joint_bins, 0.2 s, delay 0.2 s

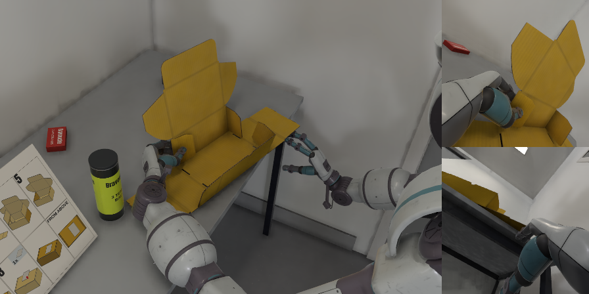R joints 10 33 -6 66 29 70 9, 555 -528 688, 100 1 -8, 8 0 100, 119, tips 21 -14 152, 30 128 154, 6 130 155. L joints 56 8 -34 69 97 -39 0, 798 -177 857, -22 -94 -27, -96 25 -12, 0, tips 29 -49 151, 30 -71 153, 5 -63 154. Torso joints 473. Base. Camera 205 751 1810, 33 -69 -65, -88 -47 4

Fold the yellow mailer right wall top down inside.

128 128 128 128 128 128 128 255 128 128 128 128 128 128 128 128 128 132 130 127 128 125 128 139 1 128 129 129 128 127 128 128 128 128 128 128 128 128
